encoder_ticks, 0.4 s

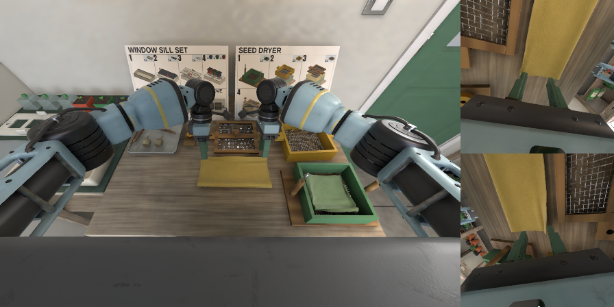R joints 95 16 -79 61 89 -102 -48, 529 -121 64, -38 2 -92, 92 5 -38, 41. L joints 99 14 -86 63 93 -99 -37, 520 92 66, -37 1 -93, -93 -6 37, 40. Torso joints 440. Base. Head 0 54. Camera 169 0 542, 59 0 -81, 0 -100 0
3132,2231,1150,2743,3059,882,1507,41,3171,2203,1071,2759,3111,921,1623,40,440,0,0,2048,2049,2662

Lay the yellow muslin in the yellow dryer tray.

3134,2246,1148,2879,2985,957,1350,41,3157,2301,1070,3130,3002,1018,2148,40,439,0,0,2048,2048,2662
